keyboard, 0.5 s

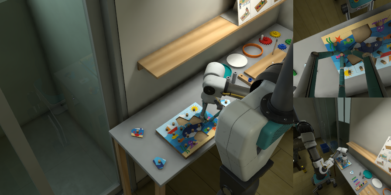R 243 1230 992, 0 100 -1, -98 0 20, 12, tips 0 -15 199, 10 6 199, -10 5 199. Base. Camera 1262, -3 73 68, 100 4 0

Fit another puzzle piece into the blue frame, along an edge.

> d14 r21 w15 q8 z9 thumb 0 -3 1 index 3 2 0 middle -5 3 0
